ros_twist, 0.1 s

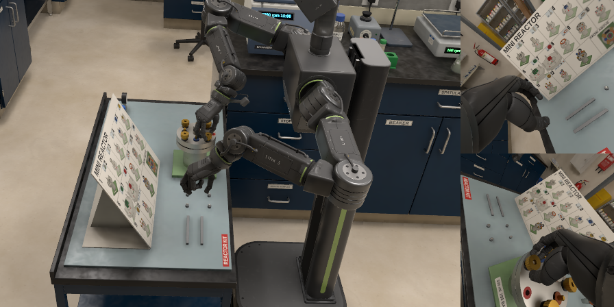R 378 40 167, 0 0 -100, 81 59 0, 22, tips 6 20 103, 22 53 105, 3 57 105, -9 36 47, -18 35 43. L 409 371 206, 0 0 -100, -100 0 0, 33, tips 12 -17 104, 20 -62 106, 5 -62 105, -8 -34 55, -18 -33 50. Base. Camera 451 1534 1146, -8 -82 -57, -100 4 8

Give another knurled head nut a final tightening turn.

right_twist: {linear: {x: -0.003, y: 0.000, z: 0.001}, angular: {x: 0.00, y: 0.00, z: 0.00}}
right_gripper: {position: 0.036}
right_thumb: {thumb_x: 0.021, thumb_y: -0.006, thumb_z: 0.003}
right_index: {index_x: -0.004, index_y: 0.025, index_z: -0.002}
right_middle: {middle_x: 0.010, middle_y: 0.004, middle_z: 0.000}
right_ring: {ring_x: -0.003, ring_y: -0.009, ring_z: 0.029}
right_little: {little_x: -0.006, little_y: -0.002, little_z: 0.018}
left_twist: {linear: {x: -0.003, y: 0.000, z: 0.001}, angular: {x: 0.00, y: 0.00, z: 0.00}}
left_gripper: {position: 0.032}
left_thumb: {thumb_x: 0.000, thumb_y: 0.000, thumb_z: 0.000}
left_index: {index_x: 0.000, index_y: 0.000, index_z: 0.000}
left_middle: {middle_x: 0.000, middle_y: 0.000, middle_z: 0.000}
left_ring: {ring_x: 0.000, ring_y: 0.000, ring_z: 0.000}
left_little: {little_x: 0.000, little_y: 0.000, little_z: 0.000}
cmd_vel: {linear: {x: 0.000, y: 0.000}, angular: {z: 0.00}}
